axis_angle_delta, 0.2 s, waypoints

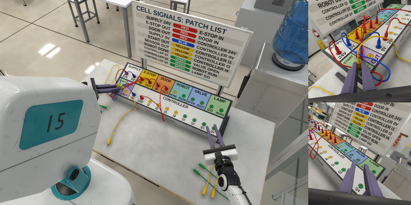R 569 -282 173, 85 49 -17, 52 -80 29, 23. L 635 308 83, 75 -57 -32, -65 -71 -27, 11. Base. Camera 15 -272 981, 55 29 -79, 47 -88 0

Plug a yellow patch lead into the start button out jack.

right position: 0.2 0.0 -0.1; rotation: -0.17 0.98 0.05 0.2
left position: -0.2 -0.1 -0.1; rotation: 0.50 0.86 0.14 1.8; gripper: 0.0
base: 0.0 0.0 0.0
